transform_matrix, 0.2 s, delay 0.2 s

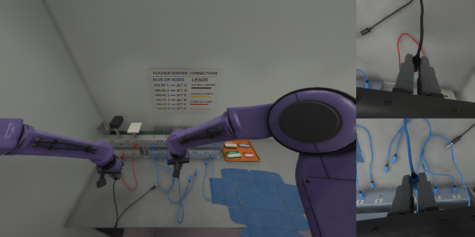R 451 2 242, 10 1 -100, -12 99 0, 13. L 424 304 198, 3 2 -100, 0 100 2, 12. Base. Head 0 38. Camera 136 1 787, 79 0 -62, 0 -100 0
right matrix: -0.988 -0.118 0.097 0.451 -0.118 0.993 0.013 0.002 -0.098 0.001 -0.995 0.242; gripper: 0.013
left matrix: -0.999 0.002 0.033 0.424 0.003 1.000 0.023 0.304 -0.033 0.023 -0.999 0.198; gripper: 0.012
base: 0.000 0.000 0.000
head: 0.000 0.665

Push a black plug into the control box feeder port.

right matrix: -0.979 -0.102 0.178 0.483 -0.101 0.995 0.016 0.024 -0.179 -0.002 -0.984 0.227; gripper: 0.000
left matrix: -0.987 -0.001 0.163 0.449 0.002 1.000 0.016 0.323 -0.163 0.017 -0.987 0.155; gripper: 0.000
head: -0.001 0.664
